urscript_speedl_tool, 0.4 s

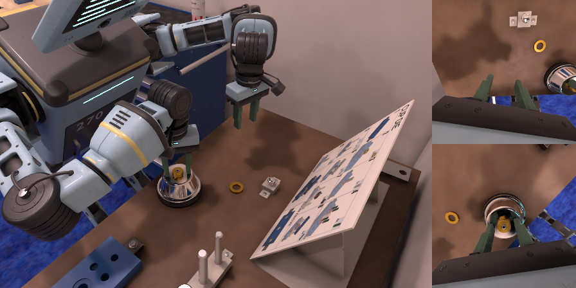R -97 556 540, 0 100 -2, -98 -1 -20, 43. L 82 501 677, 0 100 0, -79 0 -61, 46. Base. Camera 638, 0 66 75, 100 0 0

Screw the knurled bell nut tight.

speedl(in_tool([0.000, 0.000, 0.000, 0.00, 0.01, -1.87]), a=5) # right
rq_move(156) # right
speedl(in_tool([0.000, 0.000, 0.000, 0.00, 0.00, 0.00]), a=5) # left
rq_move(148) # left
set_base([0.000, 0.000, 0.000])
